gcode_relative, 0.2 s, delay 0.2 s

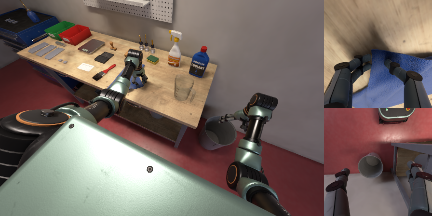R 544 -238 920, 0 0 -100, 0 100 0, 126, tips 0 -75 146, 12 74 147, -12 74 147. L 605 442 918, 5 7 -100, -83 55 0, 28, tips 0 23 145, 12 -23 146, -12 -23 146. Camera 116 30 1549, 48 23 -85, 43 -90 0

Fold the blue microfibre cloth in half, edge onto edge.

T2 G91 G1 X-2.2 Y0.9 Z-1.1 A0.0 B0.0 C0.0 S8.2
T2 M100 (thumb) 0.0 -0.9 0.6
T2 M100 (index) 0.0 1.0 -0.2
T2 M100 (middle) 0.0 1.1 -0.2
